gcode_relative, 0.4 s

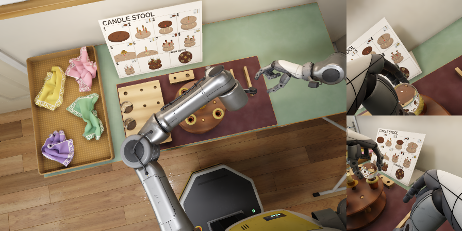R 589 -220 202, -20 54 -82, 94 34 0, 35, tips 13 16 134, 17 86 136, 7 47 80, -11 43 71. L 651 -29 197, 0 1 -100, -100 -1 0, 51, tips 13 -15 134, 26 -82 135, 7 -84 135, -11 -47 60. Base. Camera 423 217 1087, 17 -6 -98, -30 -95 0

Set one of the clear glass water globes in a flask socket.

T2 G91 G1 X-0.1 Y0.3 Z-7.2 A0.0 B0.0 C0.0 S35.9
